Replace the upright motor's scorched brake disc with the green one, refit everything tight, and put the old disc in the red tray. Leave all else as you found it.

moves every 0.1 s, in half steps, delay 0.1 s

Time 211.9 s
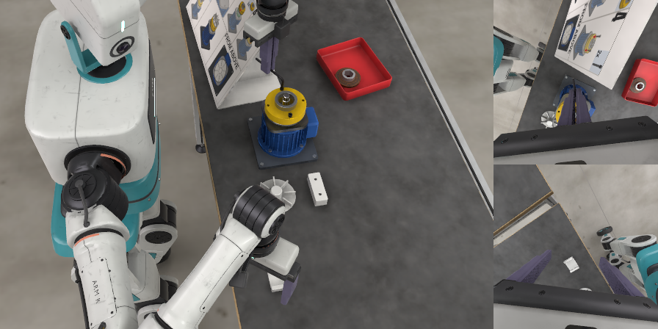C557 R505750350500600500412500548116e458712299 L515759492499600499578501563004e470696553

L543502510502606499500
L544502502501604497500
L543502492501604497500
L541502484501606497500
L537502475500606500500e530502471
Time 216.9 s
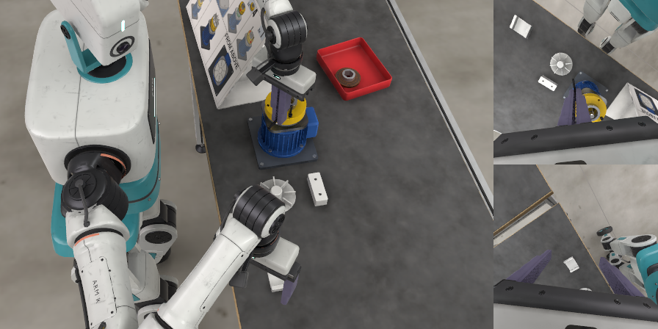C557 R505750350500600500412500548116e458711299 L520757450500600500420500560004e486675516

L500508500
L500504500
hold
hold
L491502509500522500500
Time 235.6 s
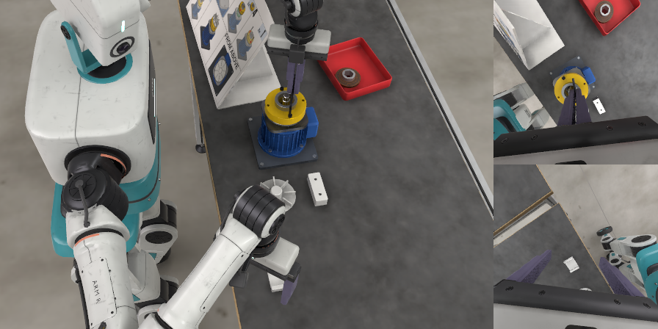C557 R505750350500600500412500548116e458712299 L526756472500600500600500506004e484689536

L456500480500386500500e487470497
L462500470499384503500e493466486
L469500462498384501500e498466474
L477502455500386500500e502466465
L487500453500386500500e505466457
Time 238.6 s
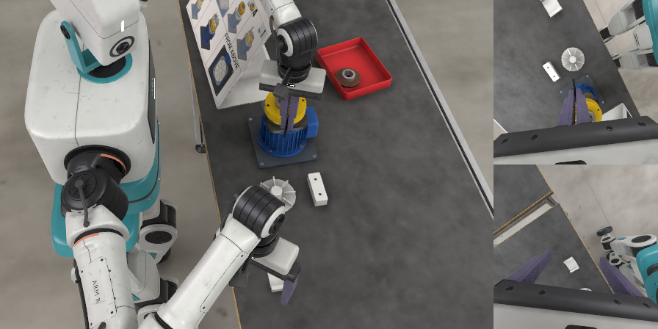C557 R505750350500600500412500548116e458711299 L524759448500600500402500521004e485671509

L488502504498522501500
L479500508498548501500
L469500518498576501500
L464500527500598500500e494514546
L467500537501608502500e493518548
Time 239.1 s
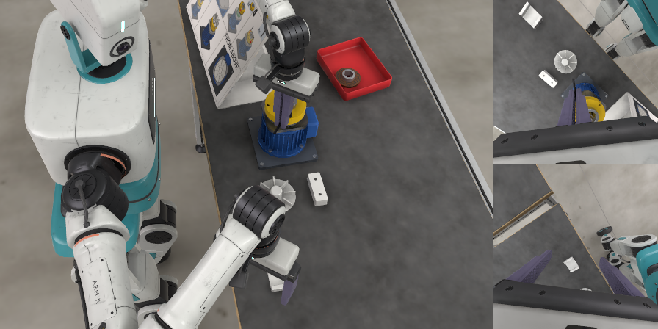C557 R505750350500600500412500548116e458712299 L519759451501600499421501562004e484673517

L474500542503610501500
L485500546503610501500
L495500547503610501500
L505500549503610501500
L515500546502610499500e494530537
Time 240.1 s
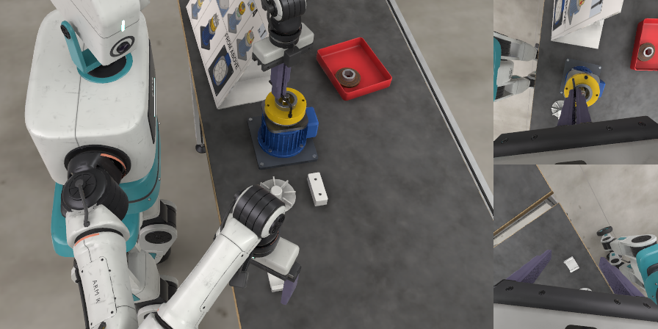C557 R505750350500600500412500548116e458712299 L521759472500600499589501545004e483688537

L549502500501612497500e520520483
L547502487499612498500e525518474
L543502478499612498500
L538500469499612498500
L532500461499612498500
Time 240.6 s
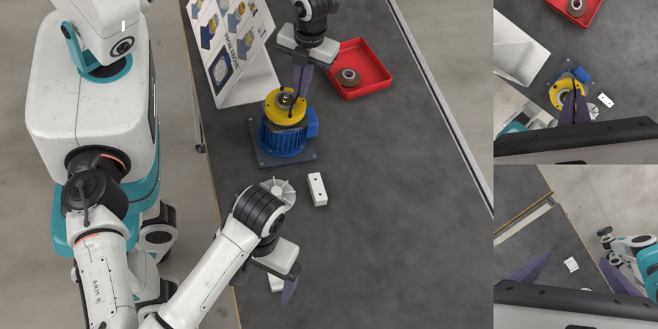C557 R505750350500600500412500548116e458712299 L535759471499600500576500435004e490695529

L522500455499612498500
L511500452499612498500e519506461
L501502450499612498500e516504465
L491502451498608501500
L485502458498596501500
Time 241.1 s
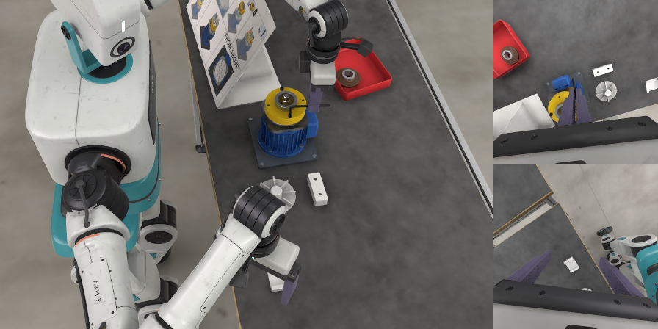C557 R505750350500600500412500548116e458712299 L540759460500600500490500400004e495697520

L482502469500574500500
L491502487500532500500
L499500503498494501500
L503494505498484501500
L500488504500490500500
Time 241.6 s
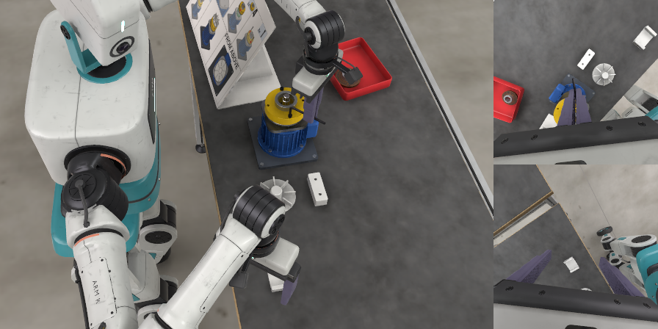C557 R505750350500600500412500548116e458711299 L538759454500600500446500416004e496698517

L501486506500482500500
L507490514500464500500
L510496529500432500500
L509500540500406500500e487490527
L501500547500394500500e481484534
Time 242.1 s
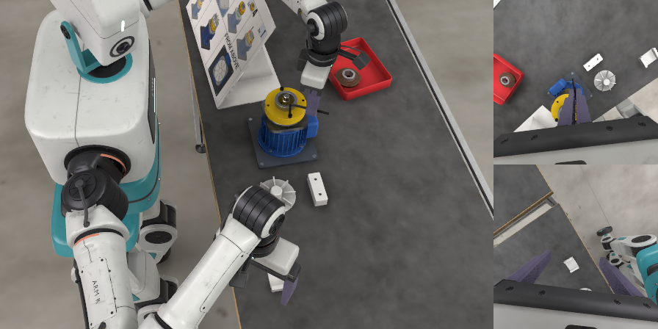C557 R505750350500600500412500548116e458712299 L539756459500600500485500401004e495696520

L490500546500388500500
L480500544500386500500
L471500540498386501500
L462500531499386503500e473484539
L457500522499386503500e473478531
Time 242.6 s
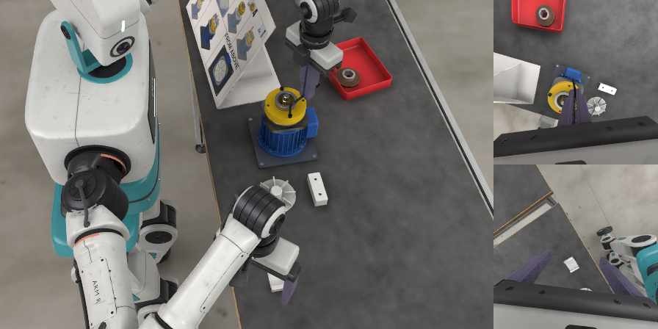C557 R505750350500600500412500548116e458712299 L534756471501600499579499439004e488693532

L454500512501386502500e473478527
L453500504500386500500e476478519
L451500491498386501500e480476510
L452500482499384503500
L459500472499384503500
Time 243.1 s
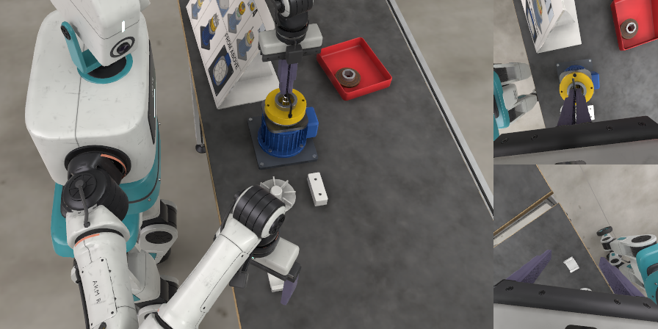C557 R505750350500600500412500548116e458712299 L523756472501600500595499532004e482687536

L468500463500386500500
L476500458500386500500e501462466
L485500454498386501500e503460458
L495500451498386501500e505464453
L504500451500386500500
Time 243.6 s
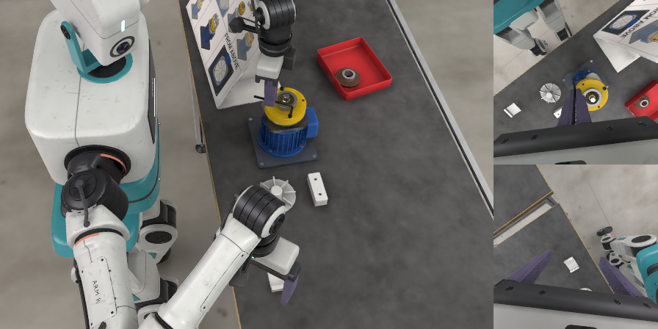C557 R505750350500600500412500548116e458711299 L514757460500600500504500600004e482676526

L517500453500384500500
L526500458500384500500
L534500465500386500500
L539500471499390498500
L537500481499402498500
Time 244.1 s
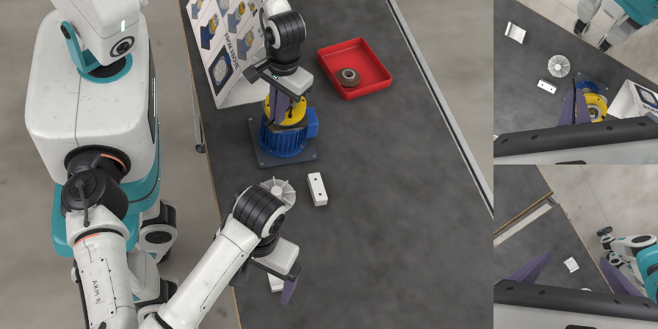C557 R505750350500600500412500548116e458711299 L521757449500600500413500549004e484670511

L533500490500422500500e496486466
L521500496500456500500e496490479
L506500499499486498500
hold
L498498501500500500500
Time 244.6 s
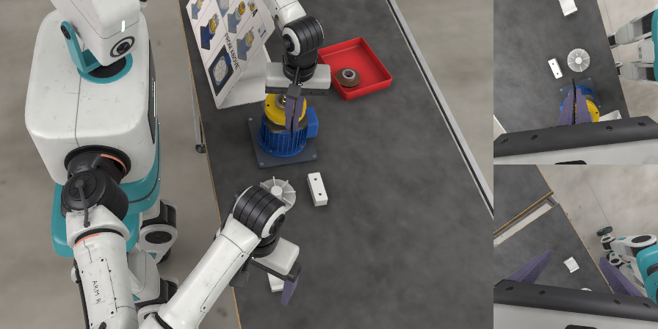C557 R505750350500600500412500548116e458711299 L526757447500600500400500504004e484668506

hold
L500500500
L502500504
L502502508501500502500
L501504506
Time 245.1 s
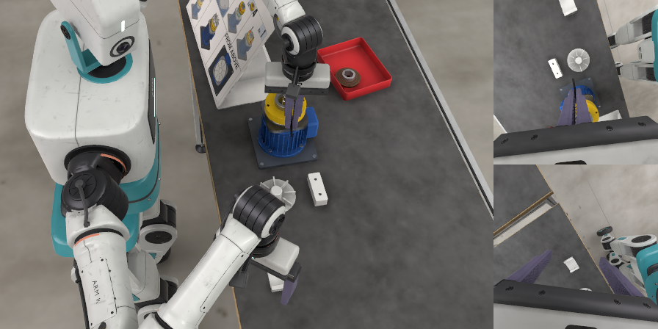C557 R505750350500600500412500548116e458711299 L527757448500600500400500504004e484668506

L501506502
L500508500
L500508500
L500506500
hold
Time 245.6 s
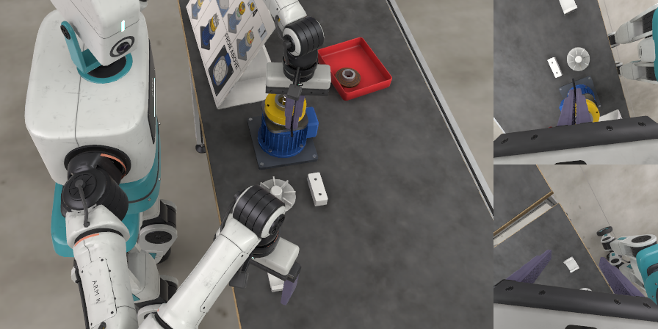C557 R505750350500600500412500548116e458711299 L527758448500600500400500504004e485669506

hold
hold
L490500503500520500500
L479500504500546500500
L468500512500574500500
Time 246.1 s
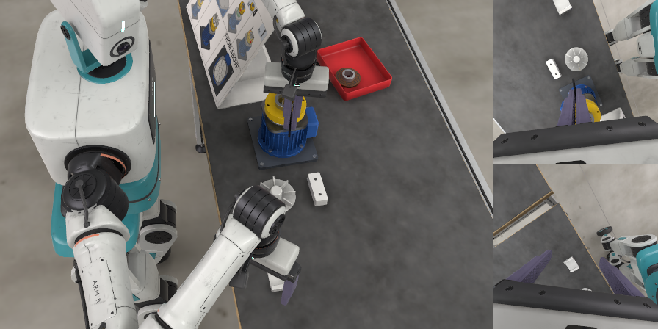C557 R505750350500600500412500548116e458711299 L525759448500600500402500521004e484669508

L461500520501594502500
L463500528501604502500
L468500534501606502500
L476500541501606502500
L484500544501606502500
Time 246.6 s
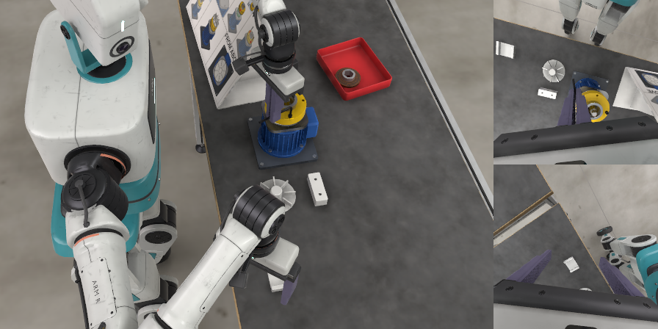C557 R505750350500600500412500548116e457711299 L515759456500600500462501593004e483675522

L494500546501606502500e494528546
L503500546501606502500e493526539
L514500545503606501500
L521500541502606499500
L530500536500606500500
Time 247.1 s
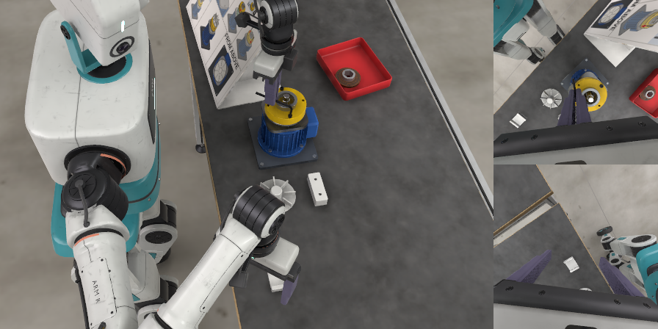C557 R505750350500600500412500548116e458712299 L517758468499600500559501581004e482684534

L535500529500606500500e505526513
L540502522501606497500e508520503
L545502513501608497500e513522495
L547500503499608498500e520522486
L546500494499606498500e521518480
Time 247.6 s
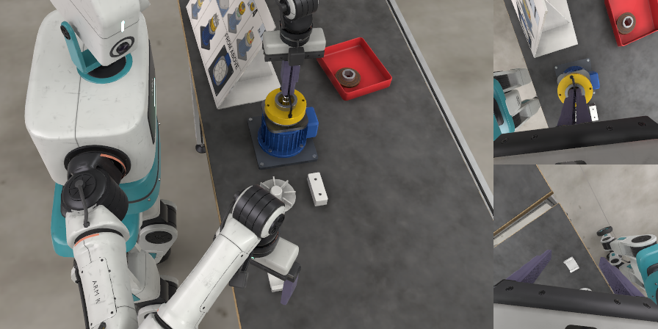C557 R505750350500600500412500548116e458712299 L528759473499600500600501492004e485691535

L544500485499606498500e524516472
L539500476499608498500e526516467
L533502468499608498500e525516465
L527502464499604498500e522512464
L518502464497592499500
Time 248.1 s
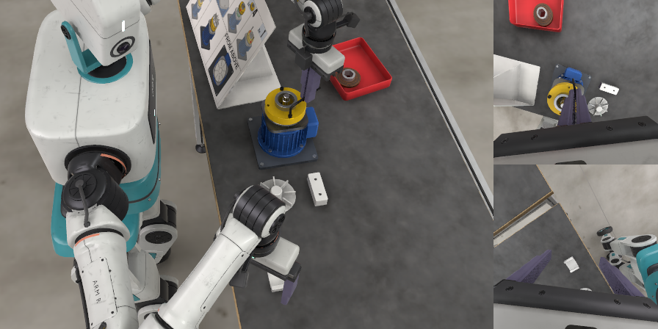C557 R505750350500600500412500548116e458712299 L538759467499600501546501411004e492695525

L510502470497572499500
L503500487499530498500
L499500503500492500500
L498494505500484500500
L497486504500490500500
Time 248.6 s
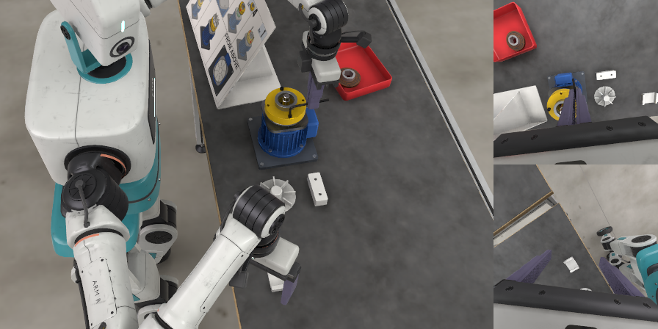C557 R505750350500600500412500548116e458712299 L539758464499600500523501403004e494696522

L496486506500484500500
L496492513500468500500
L488496524500440500500
L478498531500414500500
L469500531500402500500e474482538
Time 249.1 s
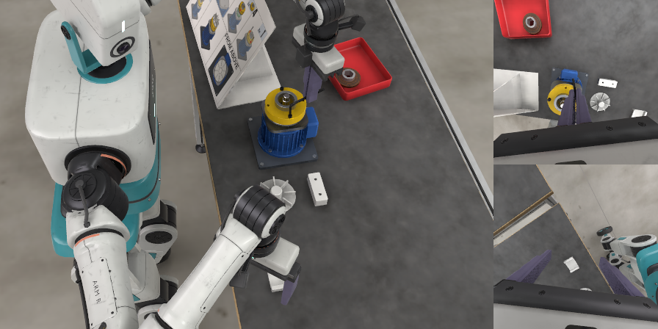C557 R505750350500600500412500548116e458712299 L536756469500600500564500423004e491694528

L464500527500400500500
L461500520500398500500
L456500511501396502500
L456500502501396502500e479478515
L454500494500398500500e480474510
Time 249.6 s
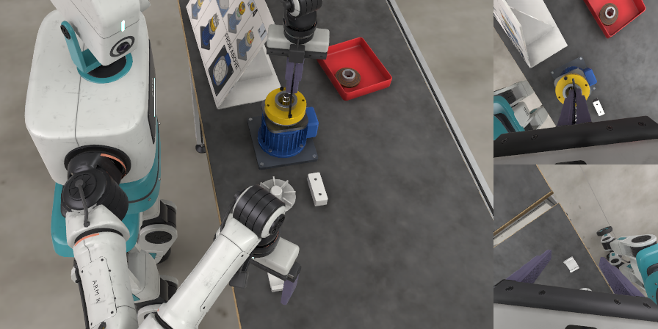C557 R505750350500600500412500548116e458712299 L525756473500600500600500510004e484689535

L457500486500398500500e484474504
L461500480500396500500e490472494
L467500470500396500500e496472484
L473500464500398500500e499470476
L480500461500398500500e502470468
